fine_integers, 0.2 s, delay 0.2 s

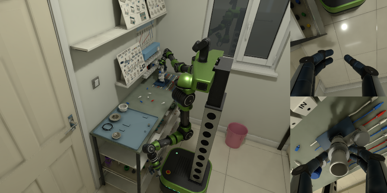R 586 -674 939, 0 -1 -100, -49 -87 1, 53, tips 0 -36 145, 12 35 146, -12 34 147. L 160 477 676, 0 0 -100, -94 35 0, 26, tips 0 22 146, 12 -21 146, -12 -21 146. Base. Camera -166 1298 1980, 37 -74 -56, -89 -45 0
58601,-67368,93949,30345,-7858,-31,5286,0,-3550,14493,1151,3454,14637,-1152,3438,14659,16008,47718,67564,17926,-25790,-75,2631,0,2240,14572,1151,-2101,14630,-1152,-2101,14630,0,0,0

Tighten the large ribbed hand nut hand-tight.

58549,-67256,94068,30689,-6824,-52,5339,0,-3577,14495,1152,3402,14647,-1151,3434,14665,15997,47711,67573,17926,-25791,-76,2608,0,2236,14576,1151,-2091,14635,-1151,-2091,14635,-3,-4,-3
